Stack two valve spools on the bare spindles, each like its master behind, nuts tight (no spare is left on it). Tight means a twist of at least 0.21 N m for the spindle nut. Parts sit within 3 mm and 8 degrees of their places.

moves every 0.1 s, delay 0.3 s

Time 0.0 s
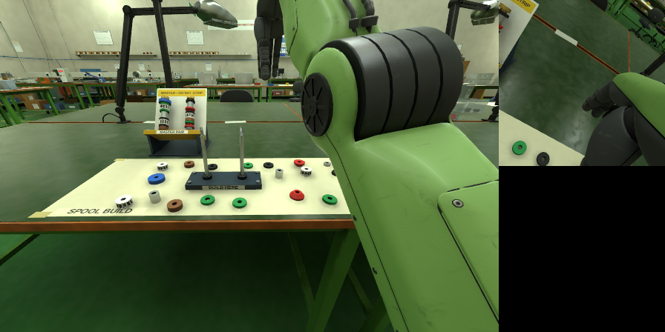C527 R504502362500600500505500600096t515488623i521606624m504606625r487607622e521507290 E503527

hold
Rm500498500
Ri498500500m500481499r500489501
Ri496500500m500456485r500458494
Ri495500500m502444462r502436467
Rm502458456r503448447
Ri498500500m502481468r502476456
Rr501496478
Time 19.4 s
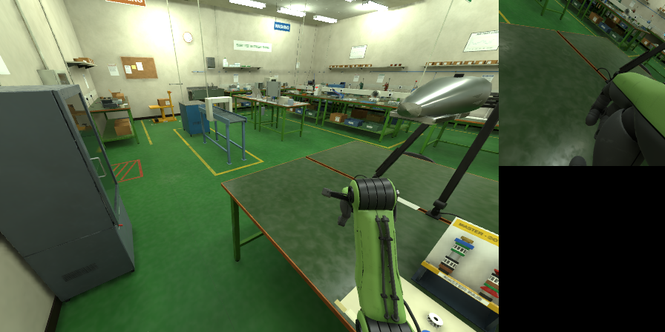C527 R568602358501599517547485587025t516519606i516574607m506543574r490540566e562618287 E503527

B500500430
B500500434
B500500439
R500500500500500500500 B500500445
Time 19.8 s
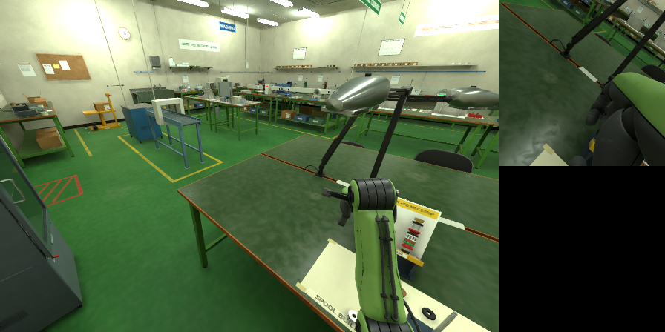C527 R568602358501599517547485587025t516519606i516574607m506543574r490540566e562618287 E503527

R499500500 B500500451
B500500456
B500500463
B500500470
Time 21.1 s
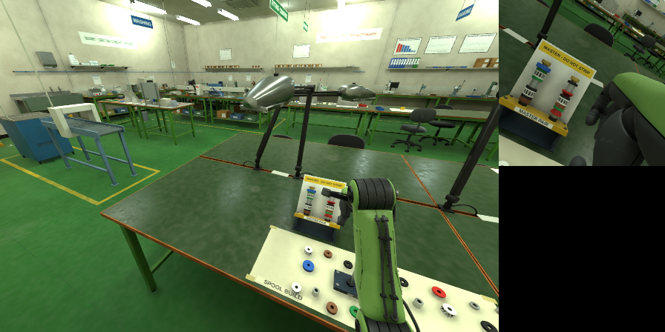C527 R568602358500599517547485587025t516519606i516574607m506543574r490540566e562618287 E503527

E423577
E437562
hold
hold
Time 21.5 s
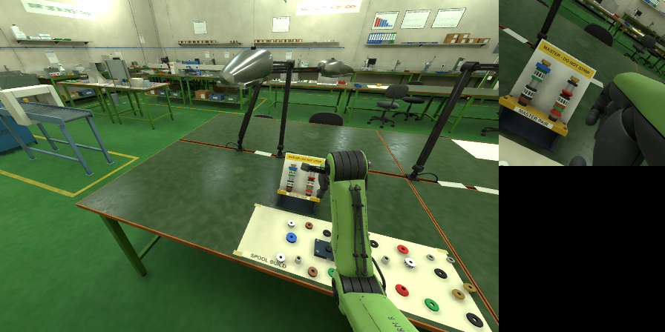C538 R542598370497599516530485594025t516519606i516574607m506543574r490540566e549614300 E492538

hold
hold
hold
hold
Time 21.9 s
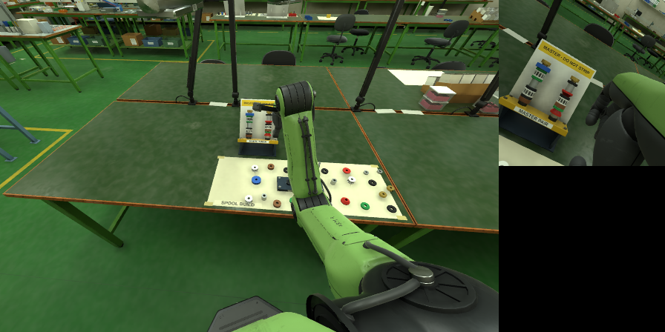C547 R517594378495599516514485598025t516519606i516574607m506543574r490540566e536610309 E482548

hold
R502514491499504503500
R505529482499508506500
R507539475499511508500
R508543472499512509500
R507546472499511509500
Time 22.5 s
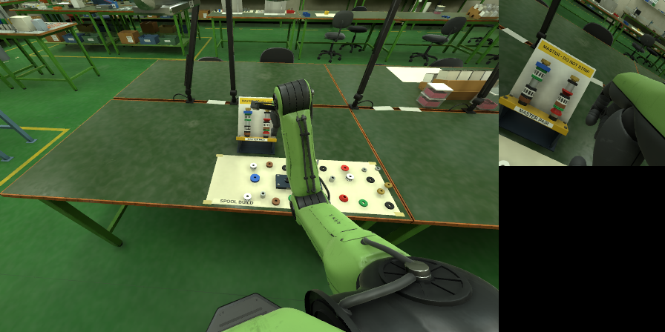C548 R516596376493599515516486598025t516519606i516574607m506543574r490540566e537612308 E482548

R506547473500511509500
R506547473500510510500
R507547472500509510500
R508548472501508509500
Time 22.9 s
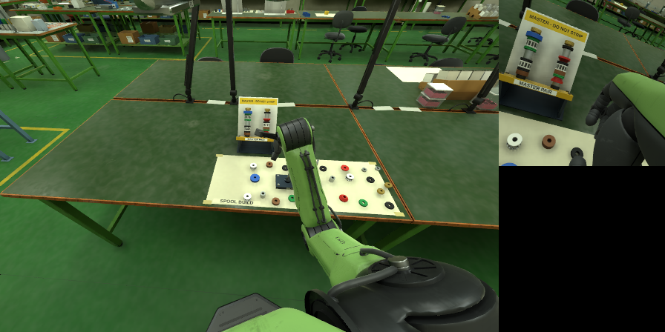C548 R519617364482597517535491593025t516519606i516574607m506543574r490540566e547627286 E482548

R508549472501506509500
R507549475501504508500
R505547478501502507500
R504541486500500505500
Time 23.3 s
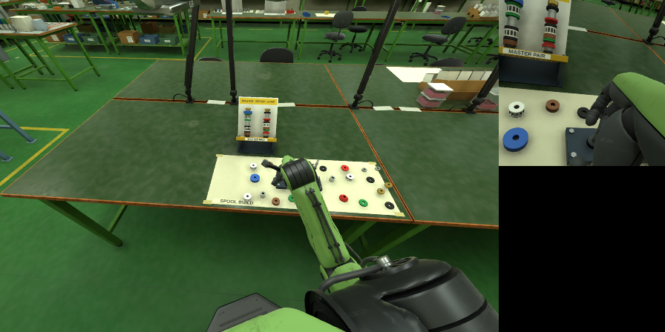C548 R522635353472594520547495588025t516519606i516574607m506543574r490540566e556633268 E482548

R502531493500499502500
R500517497500499501500
R500505499
hold
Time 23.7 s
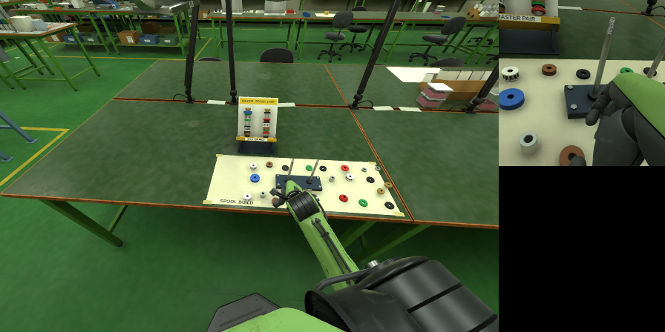C548 R524655344463590522550500586025t516519606i516574607m506543574r490540566e564633249 E482548

hold
hold
R497505503500499500500
R495510505500498500500
R495511505500498500500
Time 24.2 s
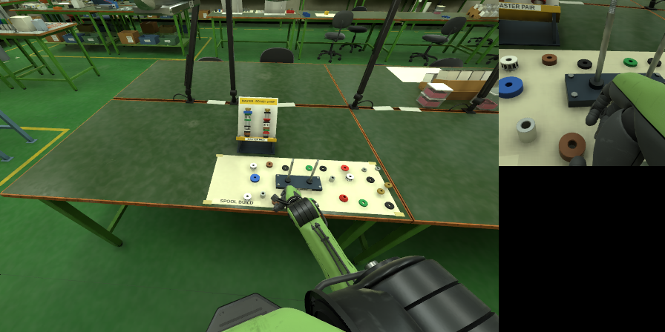C548 R524659343462590522550500587025t516519606i516574607m506543574r490540566e564633247 E482548

R496510503500498500500t500504500i500496500
R497508502i501495500
R498507501500499500500t501504500
Ri501495500
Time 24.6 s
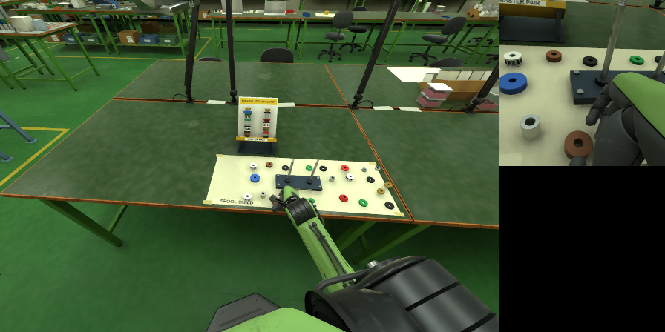C548 R522663345461590521548500588025t516519606i516574607m506543574r490540566e561634247 E482548

Rt500503500i500495500
Rt500502500
Rt500499500i499500500
Rt500502499i500497499m500500499r500500499
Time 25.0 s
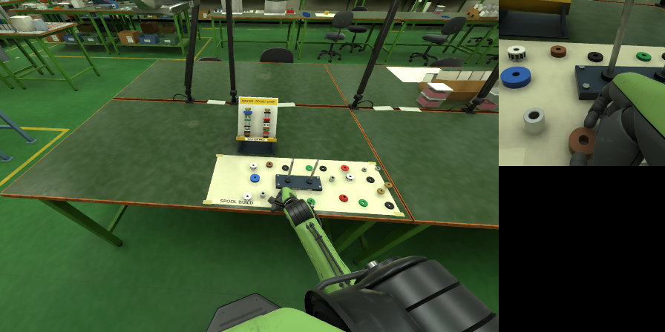C548 R522665346461590520546500589018t517523606i517569607m506543574r490540566e560635247 E482548

R500499500m500500497r500500497
R500494500t500504499i501496499
R501485501500501500500t500504498i501494498m500500497r500500497
R505473505500505500500t500505498m500500497r500501497
R509464510500508500500i501493497m500500497r500500497
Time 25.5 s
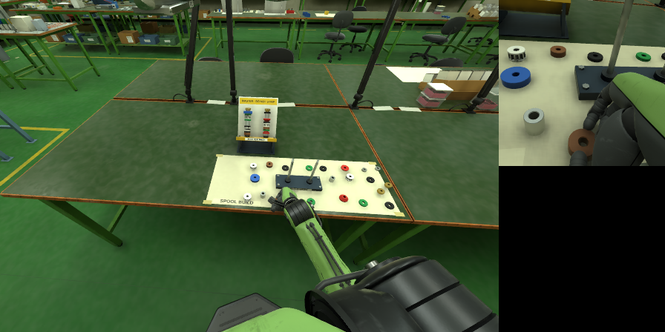C548 R522664346461590520547500588016t517525607i517567608m506543572r490540564e561635247 E482548

R515461516500511500500t500504499i501494498m500500497r500500497
R519461520500514500500m500500497r500501497
R521460522500515500500t500505498i501493497m500500497r500501497
R522459522500515500500t500506497i501492497m500500497
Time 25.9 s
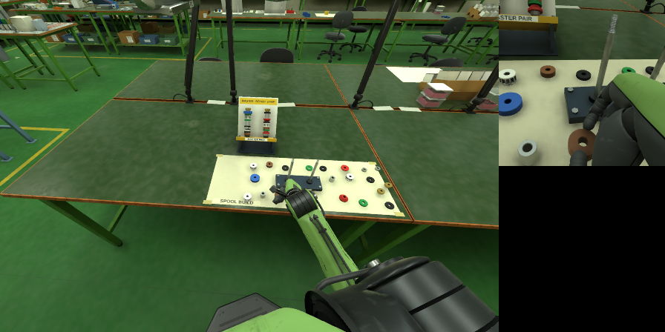C548 R525652349463590524554500584016t517525607i517567608m506544569r490541560e563634252 E482548

R522460522500515499500t500507497r500501498
R522462521500515500500t501508497i502490496m500501498
R518468517500512500500t501507497i502491496
R514475512500508499500t500504498i501494498r500501499
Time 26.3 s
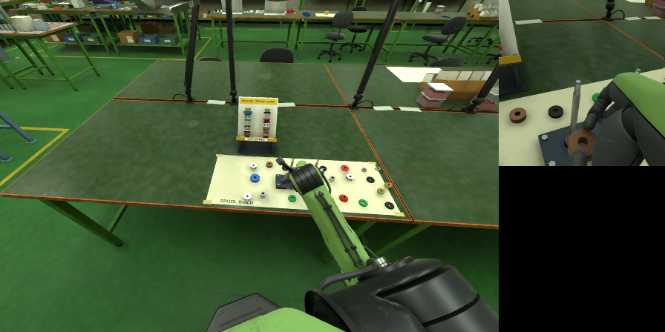C548 R535633360470590532574500568016t517525607i517567608m506544565r490542557e566628273 E482548

R508486506500504499500
R503495502500502500500
Rr500500501
hold
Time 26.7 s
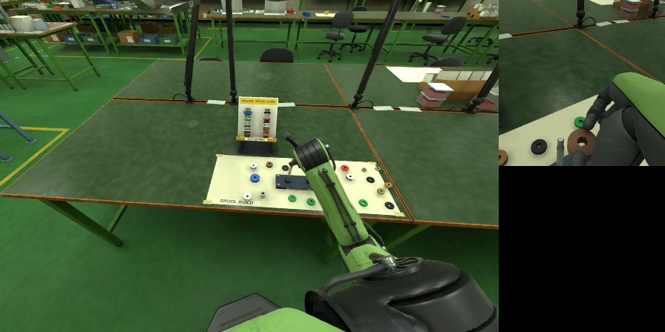C548 R541622365475590536582500557016t517525607i517567608m506545563r490543556e566623283 E482548

R499501501500499500500
R495503508500497500500
R491505515500495500500
R491507515500495500500
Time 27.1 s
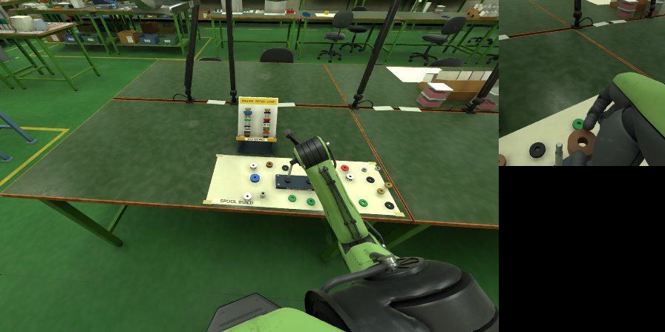C548 R541622366475590536582500557016t517525607i517567608m506545563r490543556e566623283 E482548

R494508509500496500500
R498509504
R500510501501499500500
R500513500500498500500
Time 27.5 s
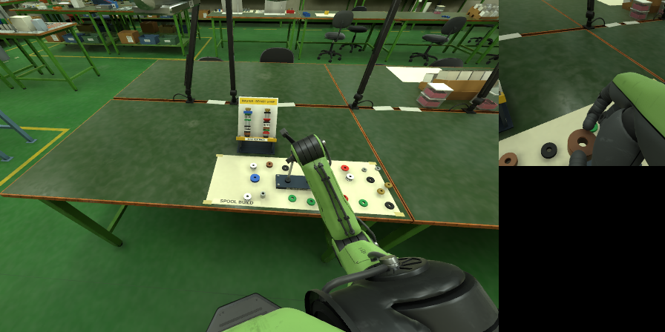C548 R538625371473590534578500562016t517525607i517567608m506545563r490543557e563623285 E482548

R500515499500498500500
R499519499500498500500
R500523500500497500500
R500532500500496500500
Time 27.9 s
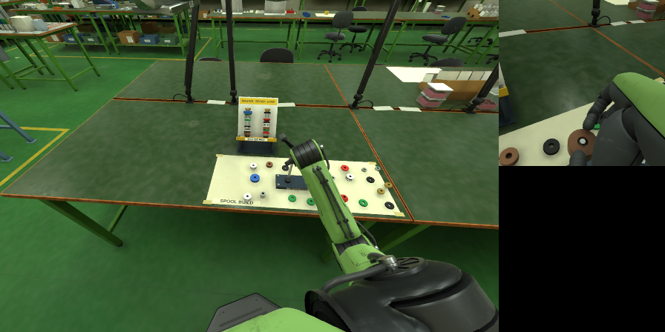C548 R538630371472590533577500564016t517525607i517567608m506545563r490543557e563625283 E482548

R499538499500495500500i501494497
R500540499500495500500
R500538500501495500500t499505498i501493497
R500530500501496500500i501492497
